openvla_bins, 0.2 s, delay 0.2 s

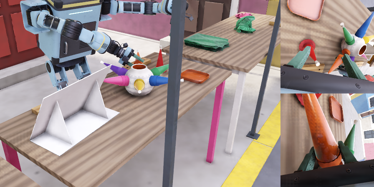R -6 -185 1841, 84 50 19, 51 -64 -58, 56. L 220 -370 1883, -22 97 1, -46 -10 -88, 84. Base. Camera 797, 0 -89 -46

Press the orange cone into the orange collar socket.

128 129 127 128 128 128 102 127 128 128 129 128 128 196 128 128 128
